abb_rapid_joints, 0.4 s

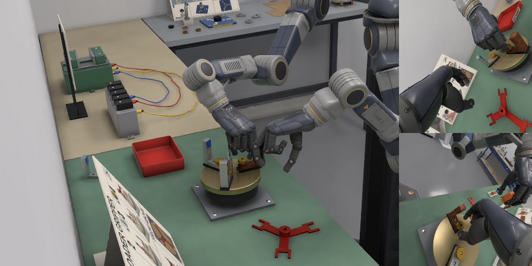R joints -35 67 11 35 28 -103 -88, 479 170 978, 0 0 -100, -58 82 0, 17, tips 15 24 124, 15 69 125, 6 43 74, -10 40 66, -21 39 59. L joints 74 36 -43 112 56 -86 -39, 471 361 1042, 33 13 -93, -83 51 -23, 42, tips 15 -18 125, 24 -76 125, 6 -75 125, -10 -40 66, -21 -39 59. Torso joints 622. Base. Camera 921 1373 1673, -24 -87 -44, -95 30 -8
T_ROB_R: MoveAbsJ [-35.0,67.1,10.6,34.7,28.0,-102.7,-88.3], vmax, fine, tool0;
T_ROB_R: g_MoveTo 17.4;
T_ROB_R: Set_thumb [14.8,23.9,124.1];
T_ROB_R: Set_index [15.4,69.4,125.4];
T_ROB_R: Set_middle [5.9,43.2,74.3];
T_ROB_R: Set_ring [-10.0,40.1,66.1];
T_ROB_R: Set_little [-21.2,38.7,59.2];
T_ROB_L: MoveAbsJ [74.3,36.4,-42.8,111.9,55.7,-85.7,-39.2], vmax, fine, tool0;
T_ROB_L: g_MoveTo 42.0;
T_ROB_L: Set_thumb [14.7,-18.4,124.7];
T_ROB_L: Set_index [23.7,-75.5,125.1];
T_ROB_L: Set_middle [6.1,-75.2,125.1];
T_ROB_L: Set_ring [-10.0,-40.0,66.0];
T_ROB_L: Set_little [-21.2,-38.9,59.2];
Set_torso [622.3];
Set_base [0.0,0.0,0.0];

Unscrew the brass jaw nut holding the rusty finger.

T_ROB_R: MoveAbsJ [-34.7,66.6,10.5,32.8,28.0,-100.6,-89.7], vmax, fine, tool0;
T_ROB_R: g_MoveTo 17.6;
T_ROB_R: Set_thumb [14.8,23.7,124.1];
T_ROB_R: Set_index [14.8,69.6,125.4];
T_ROB_R: Set_middle [5.8,43.1,74.2];
T_ROB_R: Set_ring [-10.1,40.2,66.5];
T_ROB_R: Set_little [-20.9,38.7,59.2];
T_ROB_L: g_MoveTo 42.2;
T_ROB_L: Set_thumb [14.8,-18.1,124.2];
T_ROB_L: Set_index [23.7,-75.3,125.1];
T_ROB_L: Set_middle [6.1,-75.9,125.1];
T_ROB_L: Set_ring [-10.1,-40.1,66.2];
T_ROB_L: Set_little [-20.9,-39.5,58.5];
